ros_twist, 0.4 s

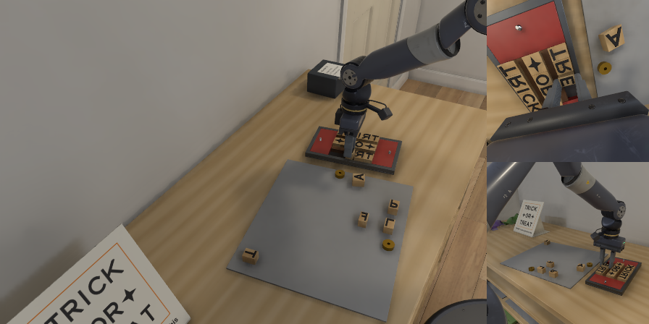R 608 40 838, -4 8 -100, -35 93 9, 29. Camera 138 851 1553, 58 -52 -63, -71 -70 -7

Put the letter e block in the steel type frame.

twist: {linear: {x: -0.013, y: 0.000, z: -0.016}, angular: {x: -0.16, y: -0.07, z: 0.00}}
gripper: {position: 0.020}
